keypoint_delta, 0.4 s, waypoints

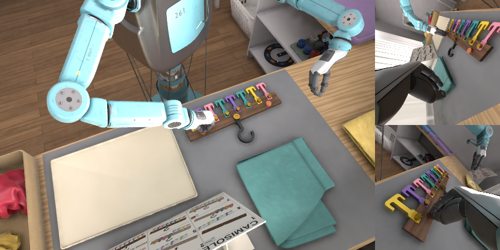R 17 840 456, 0 100 0, 93 0 38, 0, tips 15 42 124, 24 50 125, 6 50 125. L 422 734 538, 18 86 -48, 86 10 51, 10, tips 15 -34 124, 21 -59 125, 4 -59 125. Base. Camera 880, -4 87 49, 100 5 0

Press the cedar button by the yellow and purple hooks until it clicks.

R500513500t501506498i499498499m500498499 L500500500504501502496500497t500500500i500500500m500500500 B500500500
